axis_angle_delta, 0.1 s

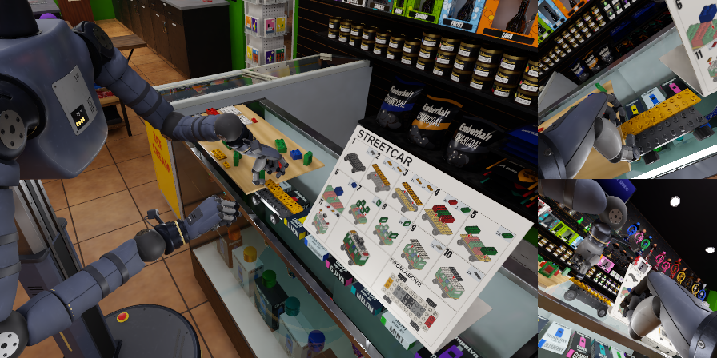R 452 -50 74, 78 37 -50, 45 22 87, 0, tips 21 44 80, 18 47 124, 6 43 74, -10 40 66, -22 39 60. L 539 121 51, 7 -9 -99, -85 -53 -1, 23, tips 17 -20 107, 17 -73 108, 6 -43 74, -10 -41 66, -22 -39 59. Base. Camera 511 -748 674, 2 82 -58, 100 -3 0

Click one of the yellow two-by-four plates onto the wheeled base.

right position: 0.0 0.0 0.0; thumb: 0.0 0.1 0.0; index: 0.0 0.0 0.0; middle: 0.0 0.0 0.0; ring: 0.0 0.0 0.0; little: 0.0 0.0 0.0
left position: 0.1 -0.4 -0.1; rotation: 0.80 0.56 -0.20 1.3; gripper: 1.7; thumb: 0.0 -0.5 0.0; index: 0.0 0.4 0.0; ring: 0.0 0.0 0.0; little: 0.0 0.0 0.0
base: 0.0 0.0 0.0
